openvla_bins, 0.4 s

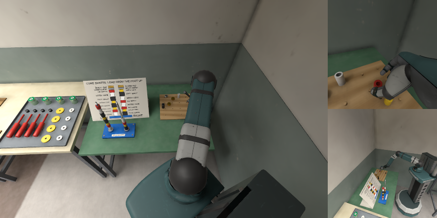R 212 -77 1170, -34 21 92, 77 -50 40, 24, tips 15 20 125, 15 74 126, 6 44 74. Base. Head -36 52. Camera 1645, 0 -62 -78

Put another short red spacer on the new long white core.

129 137 140 128 128 128 64 128 128 128 128 128 128 128 128 128 128 128 128 128 128
